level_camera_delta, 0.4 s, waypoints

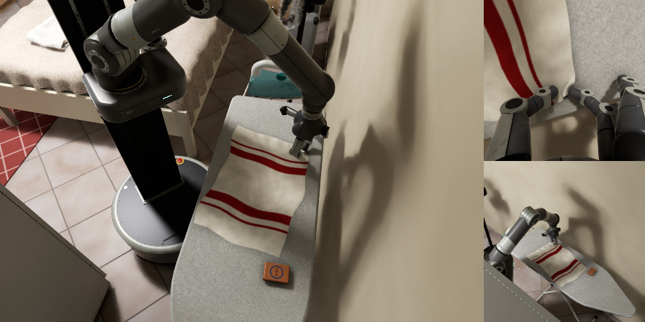R 206 861 677, 0 100 0, 61 0 79, 17, tips 0 -23 174, 30 102 173, 0 17 175, -30 107 171. Camera 1763, 0 81 59, 100 0 0

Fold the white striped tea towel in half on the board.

R497500495500500500487t500507500i500493503m500493499r500499501
